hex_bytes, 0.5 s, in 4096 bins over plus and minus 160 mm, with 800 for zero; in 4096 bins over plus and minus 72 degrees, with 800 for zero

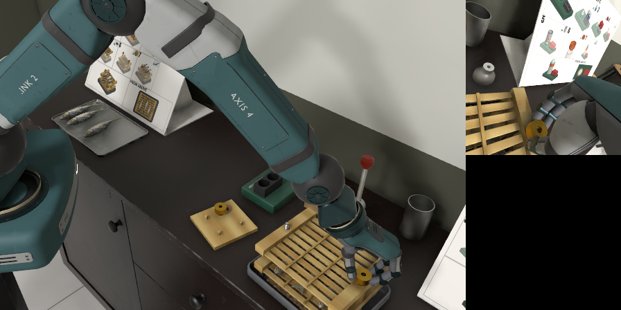R 227 635 514, -5 100 2, 99 6 -15, 18, tips 13 30 124, 25 62 125, 7 64 125. Base. Camera 1597, 0 60 80, 100 -1 0

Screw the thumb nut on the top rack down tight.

7F9801800800800800F6781080D7F3800800800800800800800800800
